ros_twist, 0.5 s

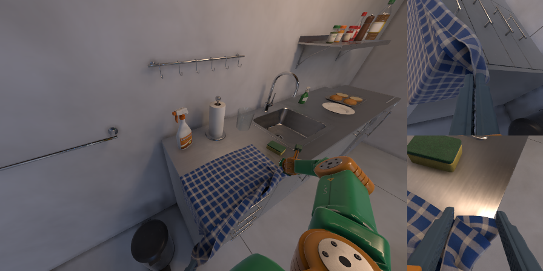R 302 -643 961, 27 -66 -70, -93 -37 -1, 56. L 218 -57 909, 40 -71 -58, -63 25 -74, 2. Head -30 38. Camera 128 -46 1514, 68 -39 -62, -50 -87 0

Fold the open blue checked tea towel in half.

right_twist: {linear: {x: 0.109, y: 0.196, z: 0.066}, angular: {x: 0.16, y: 0.10, z: 0.58}}
right_gripper: {position: 0.071}
left_twist: {linear: {x: 0.000, y: 0.000, z: 0.000}, angular: {x: 0.00, y: 0.00, z: 0.00}}
left_gripper: {position: 0.003}
head: {pan: 0.00, tilt: 0.00}
